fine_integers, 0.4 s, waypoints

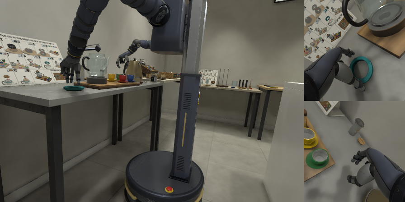R 480 -231 933, 0 0 -100, 94 34 0, 43, tips 15 18 124, 24 75 125, 7 76 125, -10 40 66, -21 40 59. L 421 366 842, 0 0 -100, -91 42 0, 96, tips 15 12 123, 24 -105 124, 6 -106 126, -10 -40 66, -22 -39 59. Base. Camera -228 1029 931, 32 -93 -19, -94 -34 7
48011,-23057,93253,17984,25726,47,4278,1500,1783,12402,2423,7531,12550,653,7590,12489,-992,4032,6597,-2105,3954,5940,42089,36600,84226,16887,-26452,-19,9600,1474,1221,12296,2360,-10534,12435,592,-10649,12554,-984,-4004,6581,-2151,-3883,5942,0,0,0

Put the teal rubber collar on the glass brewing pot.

47997,-23040,93272,17985,25726,47,4248,1505,1760,12403,2420,7537,12547,648,7513,12482,-997,4041,6587,-2075,3956,5940,42036,36511,81843,16919,-26501,85,9600,1477,1180,12331,2356,-10531,12436,590,-10576,12532,-988,-3995,6580,-2100,-3880,5873,0,0,0
